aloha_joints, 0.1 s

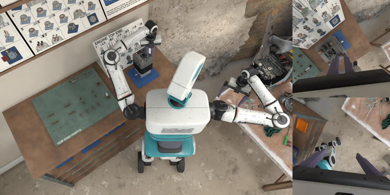R joints 74 109 -57 135 -63 105 -119, 196 -388 179, -18 10 -98, -50 -87 0, 128. L joints 121 25 -106 79 -62 94 59, 501 131 260, 0 0 -100, 13 -99 0, 19. Torso joints 402. Base. Camera -430 190 1465, 45 -2 -89, -1 -100 2
[2.112, 0.434, -1.846, 1.386, -1.087, 1.632, 1.033, 0.15, 1.290, 1.894, -0.991, 2.351, -1.103, 1.831, -2.076, 1.00, 0.402, 0.000, 0.000, 0.000]

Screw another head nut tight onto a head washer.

[2.111, 0.435, -1.846, 1.386, -1.087, 1.632, 1.032, 0.00, 1.290, 1.894, -0.991, 2.351, -1.103, 1.831, -2.076, 1.00, 0.402, 0.000, 0.000, 0.000]
